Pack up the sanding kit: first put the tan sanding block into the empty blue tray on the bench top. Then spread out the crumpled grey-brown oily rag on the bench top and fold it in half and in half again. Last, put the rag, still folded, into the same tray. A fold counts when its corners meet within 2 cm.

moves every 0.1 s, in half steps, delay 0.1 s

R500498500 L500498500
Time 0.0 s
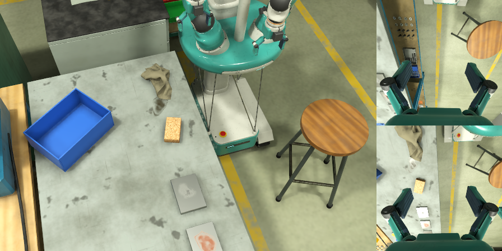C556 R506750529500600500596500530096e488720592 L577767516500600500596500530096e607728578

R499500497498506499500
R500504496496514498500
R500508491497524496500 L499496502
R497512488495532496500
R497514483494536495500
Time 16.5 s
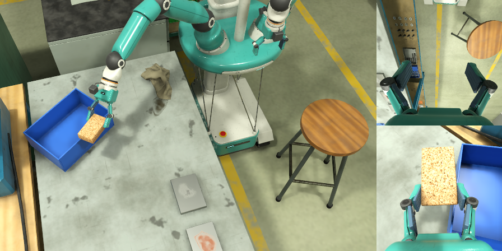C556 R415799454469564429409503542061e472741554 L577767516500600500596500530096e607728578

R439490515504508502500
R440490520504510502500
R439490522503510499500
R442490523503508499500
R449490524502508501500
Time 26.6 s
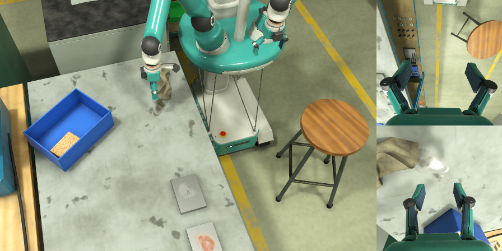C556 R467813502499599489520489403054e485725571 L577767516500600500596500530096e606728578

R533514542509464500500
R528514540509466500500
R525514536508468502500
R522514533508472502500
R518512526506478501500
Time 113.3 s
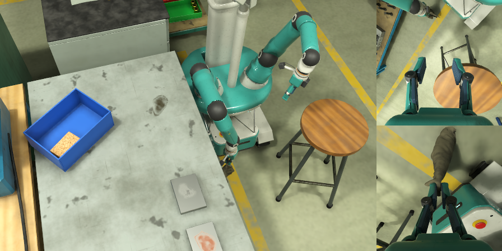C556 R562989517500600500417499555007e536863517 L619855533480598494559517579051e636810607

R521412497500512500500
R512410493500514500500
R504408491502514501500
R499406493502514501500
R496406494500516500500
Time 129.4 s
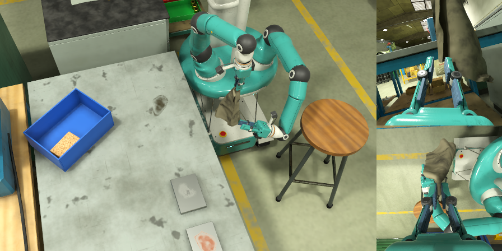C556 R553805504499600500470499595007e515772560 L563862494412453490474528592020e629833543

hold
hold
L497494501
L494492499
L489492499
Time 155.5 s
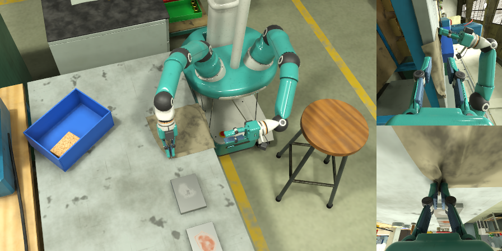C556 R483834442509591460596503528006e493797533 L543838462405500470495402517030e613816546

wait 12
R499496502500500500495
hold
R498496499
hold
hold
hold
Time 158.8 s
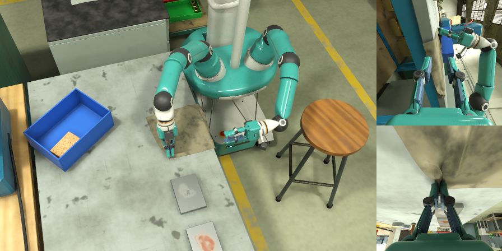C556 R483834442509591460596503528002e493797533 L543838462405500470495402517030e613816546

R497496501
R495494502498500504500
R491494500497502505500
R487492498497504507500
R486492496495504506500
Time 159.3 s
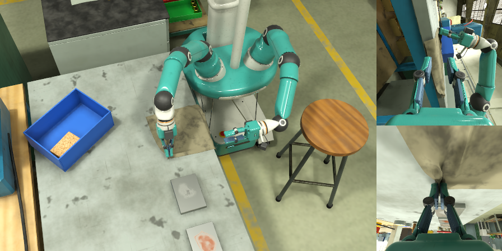C556 R482834441505591459596506527002e492796534 L543838462405500470495402517030e613816546

R488492497495504506500
R489492499497504505500
R494494499498502504500
R496496498498500504500
hold
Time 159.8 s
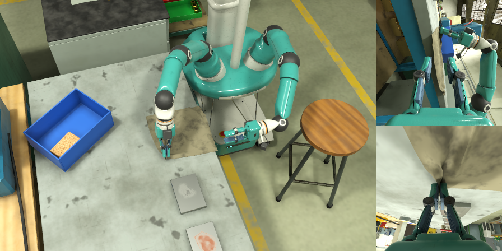C556 R479833440500590456596512524002e493795535 L543838462405500470495402517030e613816546

R499494502
hold
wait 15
R501496503 L498496499502500501500
L495498496502498501503
R503498504 L491500491504496500503
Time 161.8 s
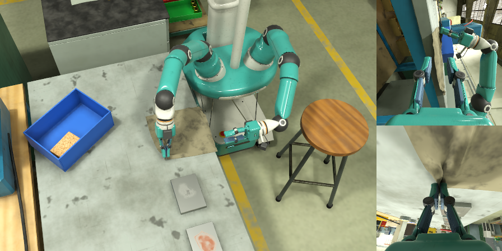C556 R479833440499590456596513524002e493795536 L543838462405500470495401516030e613816546

R505498504 L487500485508494502496
R505498503 L483500479511492505500
R505498503 L483502476511490505492
L484502477510492502500
R503496504 L488502483508494502500
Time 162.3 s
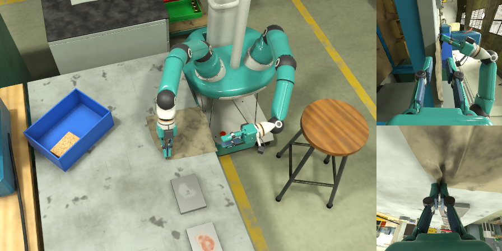C556 R480834441499590456596513524002e493793537 L539839457407500464497400508025e610820545

L492500489505494503500
L494498495504496502500
L496498498
hold
hold
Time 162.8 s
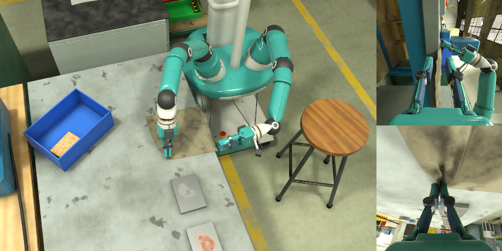C556 R481833441499590456596513524002e493793537 L537840454408501461498400503025e607822544

hold
hold
L499496502500500500503
L497496501500500500503
L496494498500500500497
L493496497
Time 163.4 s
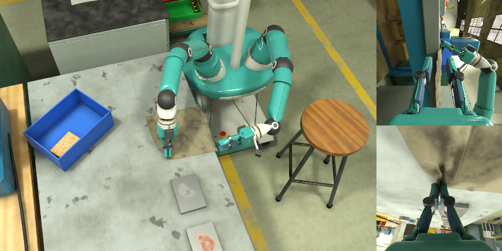C556 R481834441499590456596513524002e493793537 L537840454408501461498400503028e607822544

L491498496
L491498496500498500494
L492496494
L489496495
L489496495
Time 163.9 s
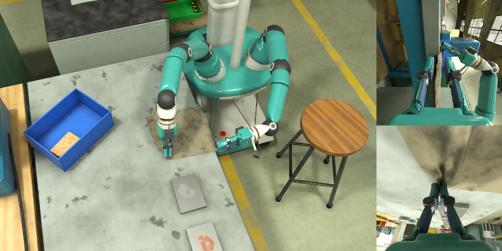C556 R481833441499590456596513524002e493793537 L534840452408501460498400503020e605825544

L491496496
L495496496
hold
hold
L499496502
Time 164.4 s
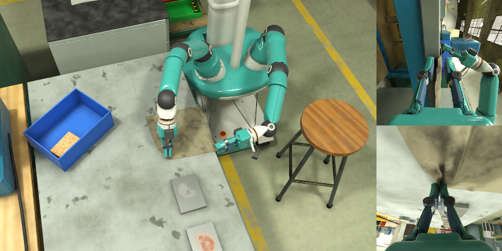C556 R481834441499590456596513524002e493793537 L533840451408501460498400503020e603828543

L498496499
L498496499500502500500
L498496499500504500500
L498496499
L496496500500502500500
L496494500
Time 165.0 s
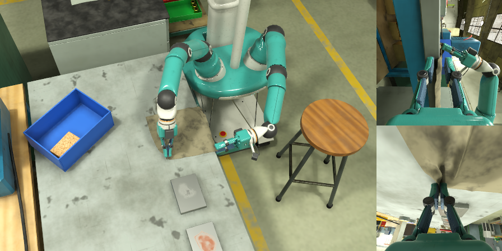C556 R481834441499590456596513524002e493793537 L532840450408501462498400503020e602832542

L496496500
hold
L499496502
hold
hold
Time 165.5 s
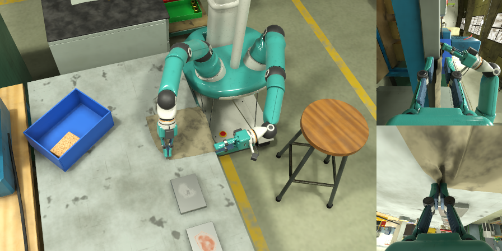C556 R481834441499590456596513524002e493793537 L532840450407501462498400503020e601834542

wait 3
L500494500500500500492
L500494500498500499487
L499494502
L501494503500500500500
hold
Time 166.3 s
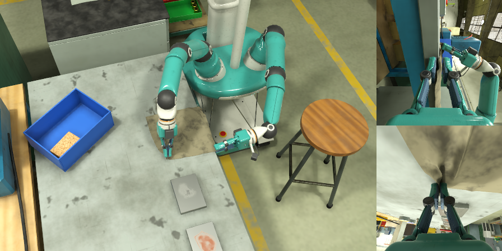C556 R481834441499590456596513524002e493793537 L532840450407501462498400504006e601834542

hold
L500496500500500500495
hold
L497496501
hold
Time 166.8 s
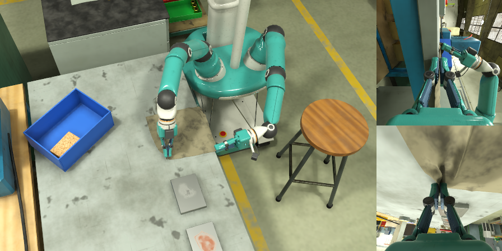C556 R481834441499590456596513524002e493793537 L532839450407501462498400503002e601834542

hold
hold
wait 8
R503492504497500501500 L500484504494498499500
R504484506494500499500 L499472511488494497500
R505474509489502499500 L498462514485492495500
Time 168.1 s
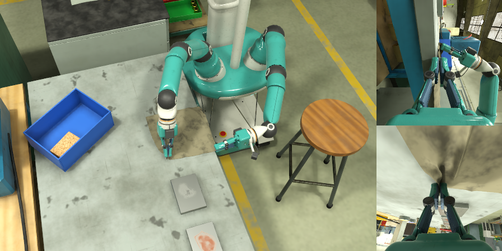C556 R481833441499589454596513524002e493792538 L532838450408500461497400506002e601832542

R502470510487502500500 L495458515479490492500
R501464507485502499500 L497456516477492489500
R499456506483504499500 L498452519475492488500
R498450508482504500500 L499448517472494489500
R498448510482504500500 L498448513472494489500
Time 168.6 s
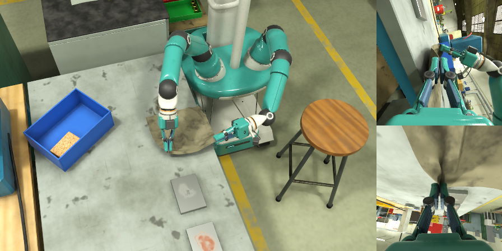C556 R481823443498581441597516519002e492783549 L531825455411498454486405529002e604811549

R495446511482504500500 L497448512472494489500
R495444511482504500500 L494448513474494490500
R498446510483504499500 L496448514476494491500
R501448512485504499500 L496446514477494491500
R501448512487504500500 L497448512481494493500
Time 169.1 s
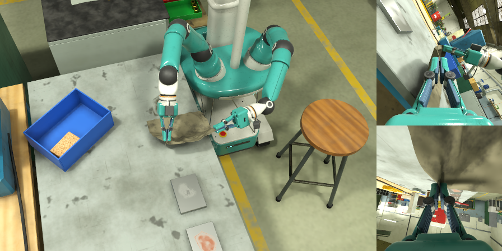C556 R481810446496571430598518513002e491779556 L530813458414496450476416548002e605804553

R498446513488502501500 L498448514483494494500
R496446514489502499500 L498446514483494494500
R498446514487504498500 L496444514483496494500
R498446514487504500500 L498446514483496494500
R496446514488504501500 L498448514483494494500
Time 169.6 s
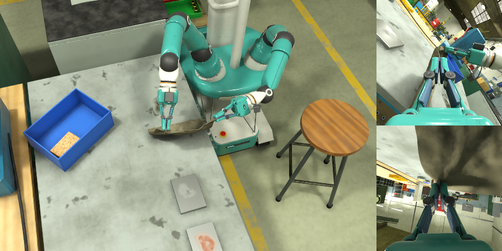C556 R480796449494562422598519508002e491775564 L529799461416492446468426560002e604796558

R497448512487504498500 L495450515483494494500
R497448512487504500500 L493448514483496494500
R498446514489504499500 L495448515485496495500
R499446515494502499500 L497448516487498494500
R498454514494502499500 L497452516489498495500
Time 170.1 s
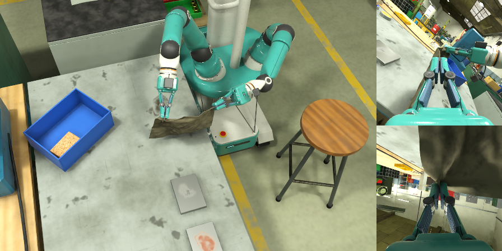C556 R480782453492554416598519502002e491773569 L528786465418488444462438569002e604791563

R496464509 L498458514491498496500
R497470507496500500500 L496466514495500497500
R499478506 L496476509496500498500
R500486504 L498486504
L500494500498500499500
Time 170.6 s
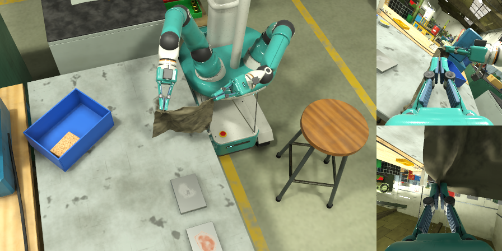C556 R479775455491551414598518501002e492772570 L527777468418488444459444572002e604788566

hold
hold
L501496503
hold
hold
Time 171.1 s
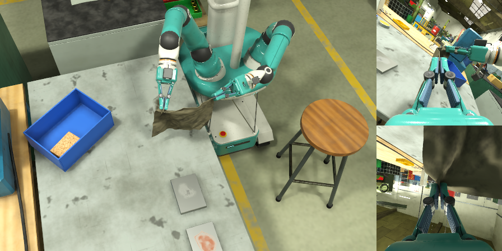C556 R479775455491551414598519501002e492772570 L527777468418488444459444572002e604788566

hold
hold
hold
hold
hold
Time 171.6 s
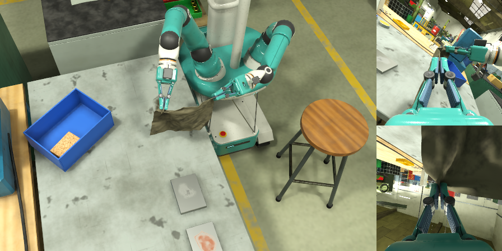C556 R479775455491551414598519501002e492772570 L527777468418488444459444572002e604788566

hold
hold
hold
hold
hold
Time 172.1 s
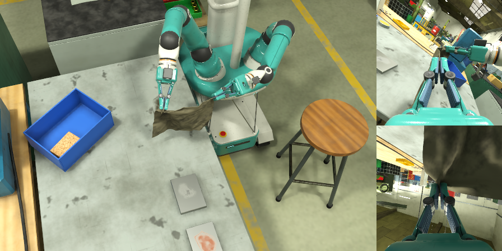C556 R479775455491551414598519501002e492772570 L527777468418488444459444572002e604788566

hold
hold
hold
hold
hold
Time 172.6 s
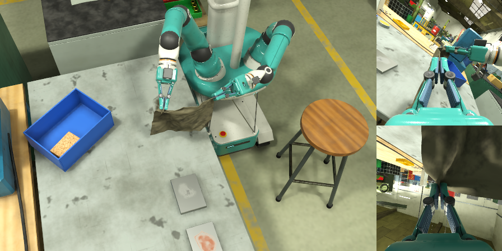C556 R479775455491551414598519501002e492772570 L527777468418488444459444572002e604788566

hold
hold
hold
hold
R499498502 L499498502
R498502510500502500500 L500502509498502499500
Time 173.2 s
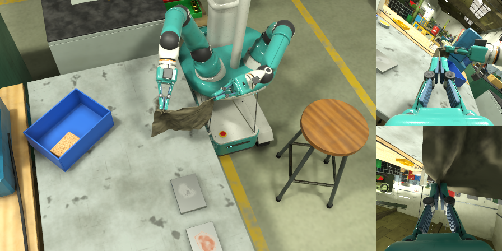C556 R479775455491551414598519501002e492772570 L527777468418488444459444572002e604788566

R495506520 L500506518497506496500
R493512528 L500510529498510495500
R492516531502500501500 L497516534497512492500
R492518536 L493518539495512491500
R492518540 L492520540497514492500
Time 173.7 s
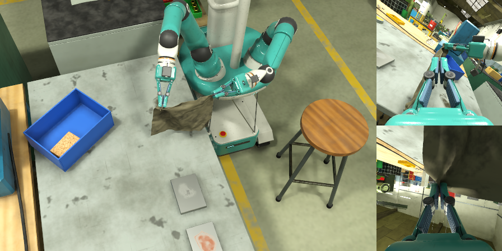C556 R477779461491551415598519501002e491771577 L527781474414490451462448576002e606786569

R491518542503500499500 L491520542498514495500
R489518541504500500500 L491520542498512495500
R490516540504498500500 L491520542498512495500
R489516541504498500500 L491516542498512495500
R488518543504500502500 L490514540500512496500
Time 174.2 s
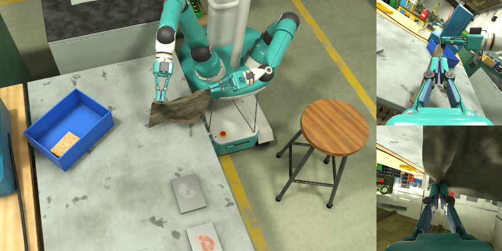C556 R475784472492553416598519502002e490769589 L524787486408494461469451581002e609782572

R489518541504500502500 L489514537499512497500
R487518541504500500500 L489516537497510496500
R487518541504500500500 L488518539498510495500
R489518541504500500500 L487520541500510496500
R489518541504498500500 L490522540501510498500
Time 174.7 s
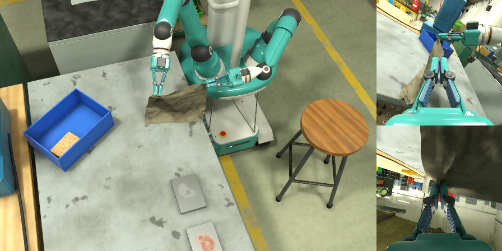C556 R471790484491556418598519503002e492769600 L521793496405498470475453585002e610780576

R487522541506498501500 L489522537503510499500
R488524539506500501500 L489520537503508499500
R490524540505500503500 L488522539501506498500
R490524540505500503500 L490522540501508498500
R487526536506500501500 L491524538502508501500
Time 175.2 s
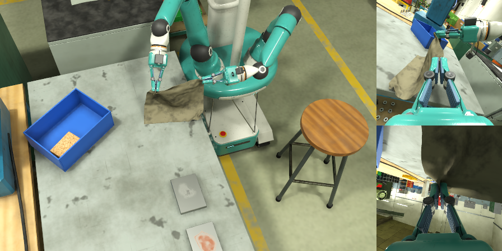C556 R468797495492560420598521505002e496768608 L518800507403499477481452585002e610778578

R487526532 L490526535502508501500
R489522528504500500500 L489524532503506499500
R490516526504500500500 L491520529503506499500
R493514519504500502500 L492514521
R496510514 L495510511500504500500
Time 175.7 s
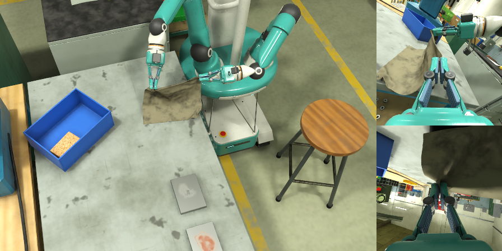C556 R465804502492563423598520506002e502768612 L516807515401499483486450585002e610777580

R498504508502500501500 L497506507
L501500503
hold
L500496500
hold
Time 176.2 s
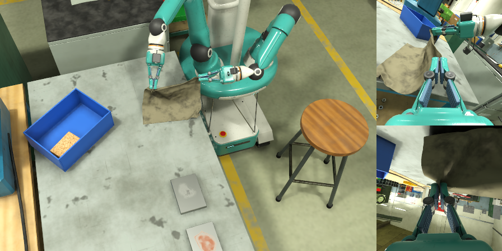C556 R465805504491564423598521506002e503768612 L515808517401499484487450586002e609777579

hold
L500498504
R504496502 L500498509
R507496503 L499496517500502500500
R506496505 L500498522500506500500
R509498504 L501500525500506500500
